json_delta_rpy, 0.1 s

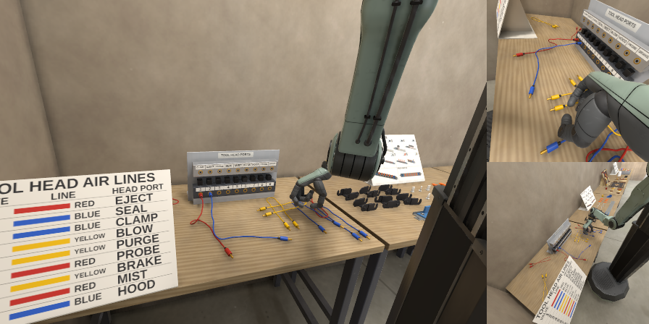R 190 -377 72, -15 33 -93, 99 2 -15, 9, tips 22 36 129, 24 77 131, 8 52 89, -13 48 80. Base. Camera 103 386 491, 41 -85 -32, -89 -45 6

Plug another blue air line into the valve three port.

{"arm": {"position": {"x": -10.3, "y": -2.5, "z": -4.5}, "rotation": {"roll": -1.2, "pitch": -1.7, "yaw": 6.6}}}
